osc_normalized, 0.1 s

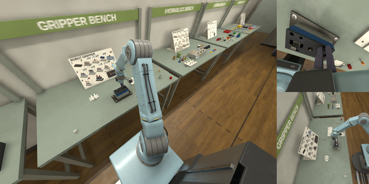R 568 -129 97, 0 0 -100, 65 -76 0, 7. Base. Camera 2 135 664, 54 -42 -73, -62 -78 0

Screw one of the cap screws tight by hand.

[0.007, 0.000, 0.000, -0.001, -0.001, -0.316, 0.99, 0.000, 0.000, 0.000]
